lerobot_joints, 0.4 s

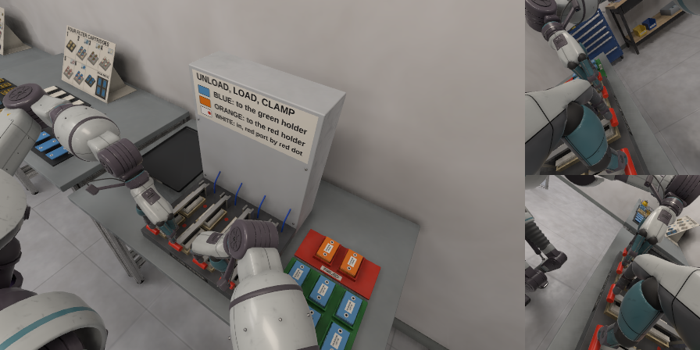R joints -3 93 53 133 127 -71 -46, 468 -282 76, 0 0 -100, 2 100 0, 45, tips 22 13 153, 22 102 154, 8 55 93. L joints 139 38 -88 132 100 -54 6, 471 -84 75, 0 0 -100, 1 100 0, 44, tips 22 -14 153, 21 -102 155, 9 -54 93. Torso joints 254. Base. Camera 224 -557 795, 62 35 -70, 54 -84 6
{"right_j1.pos": -2.7, "right_j2.pos": 93.5, "right_j3.pos": 53.4, "right_j4.pos": 132.7, "right_j5.pos": 126.6, "right_j6.pos": -71.0, "right_j7.pos": -45.7, "right_grip.pos": 37, "right_thumb_x.pos": 21.7, "right_thumb_y.pos": 13.5, "right_thumb_z.pos": 153.1, "right_index_x.pos": 21.6, "right_index_y.pos": 102.3, "right_index_z.pos": 154.5, "right_middle_x.pos": 8.3, "right_middle_y.pos": 54.5, "right_middle_z.pos": 92.6, "left_j1.pos": 139.3, "left_j2.pos": 37.5, "left_j3.pos": -87.9, "left_j4.pos": 132.5, "left_j5.pos": 99.6, "left_j6.pos": -53.5, "left_j7.pos": 5.7, "left_grip.pos": 37, "left_thumb_x.pos": 21.7, "left_thumb_y.pos": -13.9, "left_thumb_z.pos": 153.3, "left_index_x.pos": 21.5, "left_index_y.pos": -101.8, "left_index_z.pos": 154.6, "left_middle_x.pos": 8.6, "left_middle_y.pos": -54.3, "left_middle_z.pos": 92.7, "t1.pos": 253.8, "forward.pos": 0.0, "left.pos": 0.0, "turn_left.pos": 0.0}

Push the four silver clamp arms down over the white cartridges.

{"right_j1.pos": -2.8, "right_j2.pos": 93.2, "right_j3.pos": 53.2, "right_j4.pos": 132.8, "right_j5.pos": 126.3, "right_j6.pos": -70.9, "right_j7.pos": -45.9, "right_grip.pos": 37, "right_thumb_x.pos": 21.0, "right_thumb_y.pos": 13.5, "right_thumb_z.pos": 153.1, "right_index_x.pos": 22.0, "right_index_y.pos": 102.9, "right_index_z.pos": 154.5, "right_middle_x.pos": 8.2, "right_middle_y.pos": 54.5, "right_middle_z.pos": 92.4, "left_j1.pos": 139.1, "left_j2.pos": 37.6, "left_j3.pos": -88.0, "left_j4.pos": 132.6, "left_j5.pos": 99.2, "left_j6.pos": -53.5, "left_j7.pos": 5.8, "left_grip.pos": 37, "left_thumb_x.pos": 22.4, "left_thumb_y.pos": -13.5, "left_thumb_z.pos": 154.0, "left_index_x.pos": 21.4, "left_index_y.pos": -102.0, "left_index_z.pos": 154.1, "left_middle_x.pos": 8.6, "left_middle_y.pos": -54.4, "left_middle_z.pos": 92.5, "t1.pos": 253.2, "forward.pos": -0.1, "left.pos": 0.0, "turn_left.pos": 0.0}
